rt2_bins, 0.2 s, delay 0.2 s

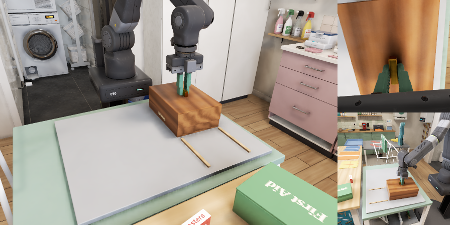R 548 82 111, 0 0 -100, -1 100 0, 14. Base. Camera 1202 -292 435, -79 39 -48, 43 90 2

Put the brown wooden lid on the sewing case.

0 128 128 128 128 128 128 184 128 128 128
